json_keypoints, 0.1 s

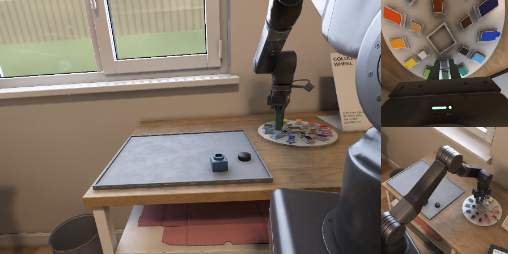R 698 61 28, 0 0 -100, -96 27 0, 23. Base. Camera -145 159 312, 91 27 -32, 26 -96 -7
{"arm": {"points": [698.0, 61.2, 147.6, 719.2, 55.1, 27.6, 677.5, 66.7, 27.5]}, "base": [0.0, 0.0, 0.000]}

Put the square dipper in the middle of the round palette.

{"arm": {"points": [696.5, 61.9, 162.0, 732.6, 51.7, 42.1, 661.1, 71.7, 41.9]}, "base": [-0.1, 0.2, 0.000]}
